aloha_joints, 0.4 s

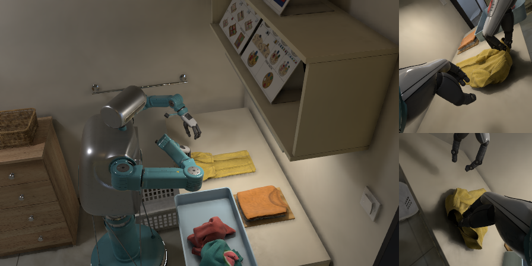R joints 93 9 -91 124 43 -93 88, 392 62 71, 0 0 -100, 91 42 0, 0, tips 14 42 126, 19 50 125, 5 49 126. L joints 48 65 -28 127 81 -65 -2, 470 221 118, 9 -11 -99, -64 76 -14, 34, tips 15 -23 125, 21 -71 125, 4 -71 125. Torso joints 208. Base. Camera 250 -1426 1378, 13 79 -60, 98 -18 -3
[0.844, 1.135, -0.491, 2.209, 1.410, -1.131, -0.036, 0.35, 0.015, -0.023, 0.125, 0.021, -0.071, 0.125, 0.004, -0.071, 0.125, 1.619, 0.158, -1.585, 2.170, 0.759, -1.622, 1.535, 0.00, 0.014, 0.042, 0.126, 0.019, 0.050, 0.125, 0.005, 0.049, 0.126, 0.208, 0.000, 0.000, 0.000]

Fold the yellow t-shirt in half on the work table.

[0.845, 1.135, -0.490, 2.209, 1.411, -1.131, -0.036, 0.35, 0.015, -0.022, 0.125, 0.021, -0.072, 0.125, 0.004, -0.071, 0.125, 1.582, 0.133, -1.643, 2.215, 0.708, -1.644, 1.596, 0.00, 0.017, 0.063, 0.118, 0.020, 0.036, 0.120, 0.005, 0.042, 0.123, 0.208, 0.000, 0.000, 0.000]
